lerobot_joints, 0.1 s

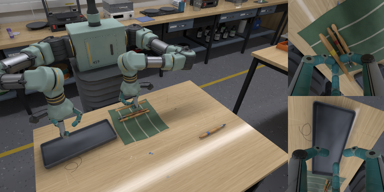R joints 99 55 -91 117 -120 114 39, 430 -269 76, 0 1 -100, -97 26 0, 37, tips 0 -27 133, 23 13 133, -23 13 133. L joints 86 19 -80 119 -133 123 55, 384 32 44, 0 1 -100, 100 -2 0, 10, tips 0 18 133, 8 -6 131, -8 -6 131. Torso joints 285. Base. Camera 1013 -231 628, -70 37 -61, 47 88 0
{"right_j1.pos": 98.7, "right_j2.pos": 55.4, "right_j3.pos": -90.7, "right_j4.pos": 117.4, "right_j5.pos": -120.3, "right_j6.pos": 114.0, "right_j7.pos": 39.5, "right_grip.pos": 26, "right_thumb_x.pos": 0.0, "right_thumb_y.pos": -27.2, "right_thumb_z.pos": 132.6, "right_index_x.pos": 23.2, "right_index_y.pos": 13.4, "right_index_z.pos": 132.6, "right_middle_x.pos": -22.8, "right_middle_y.pos": 13.1, "right_middle_z.pos": 132.9, "left_j1.pos": 85.6, "left_j2.pos": 19.1, "left_j3.pos": -80.4, "left_j4.pos": 119.0, "left_j5.pos": -133.0, "left_j6.pos": 123.5, "left_j7.pos": 55.2, "left_grip.pos": 7, "left_thumb_x.pos": 0.0, "left_thumb_y.pos": 18.2, "left_thumb_z.pos": 133.1, "left_index_x.pos": 8.1, "left_index_y.pos": -6.2, "left_index_z.pos": 130.8, "left_middle_x.pos": -7.6, "left_middle_y.pos": -6.4, "left_middle_z.pos": 131.3, "t1.pos": 285.1, "forward.pos": 0.0, "left.pos": 0.0, "turn_left.pos": 0.0}

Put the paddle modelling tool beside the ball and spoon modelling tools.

{"right_j1.pos": 98.7, "right_j2.pos": 55.4, "right_j3.pos": -90.7, "right_j4.pos": 117.5, "right_j5.pos": -120.3, "right_j6.pos": 113.9, "right_j7.pos": 39.4, "right_grip.pos": 26, "right_thumb_x.pos": 0.0, "right_thumb_y.pos": -27.1, "right_thumb_z.pos": 132.6, "right_index_x.pos": 23.0, "right_index_y.pos": 13.1, "right_index_z.pos": 132.8, "right_middle_x.pos": -23.0, "right_middle_y.pos": 13.1, "right_middle_z.pos": 132.9, "left_j1.pos": 85.1, "left_j2.pos": 19.3, "left_j3.pos": -80.8, "left_j4.pos": 119.1, "left_j5.pos": -133.4, "left_j6.pos": 122.9, "left_j7.pos": 55.2, "left_grip.pos": 0, "left_thumb_x.pos": 0.0, "left_thumb_y.pos": 14.7, "left_thumb_z.pos": 131.0, "left_index_x.pos": 7.5, "left_index_y.pos": -3.7, "left_index_z.pos": 130.0, "left_middle_x.pos": -6.8, "left_middle_y.pos": -3.5, "left_middle_z.pos": 130.4, "t1.pos": 285.1, "forward.pos": 0.0, "left.pos": 0.1, "turn_left.pos": 0.0}
